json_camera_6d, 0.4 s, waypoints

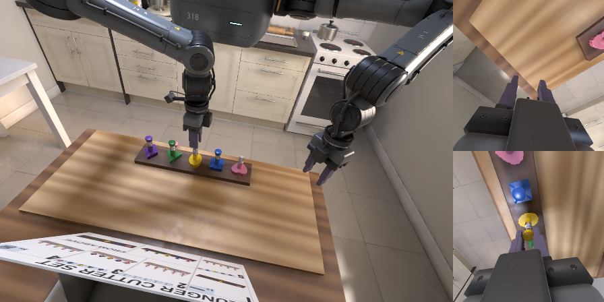R -101 -32 709, -12 72 68, -20 66 -73, 22. L 253 67 622, -11 72 69, -51 -63 58, 42. Base. Camera 604, 11 -72 -69
{"right": {"position": [-0.101, -0.032, 0.709], "rotation": [0.972, 0.225, -0.069, -0.203, 0.656, -0.727], "gripper": 0.022}, "left": {"position": [0.253, 0.067, 0.622], "rotation": [-0.853, 0.285, -0.438, -0.510, -0.635, 0.580], "gripper": 0.042}, "base": [0.000, 0.000, 0.000]}

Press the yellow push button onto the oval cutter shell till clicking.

{"right": {"position": [-0.102, -0.027, 0.713], "rotation": [0.970, 0.232, -0.076, -0.214, 0.656, -0.724], "gripper": 0.013}, "left": {"position": [0.253, 0.067, 0.622], "rotation": [-0.857, 0.279, -0.434, -0.503, -0.635, 0.586], "gripper": 0.042}, "base": [0.000, 0.000, 0.000]}
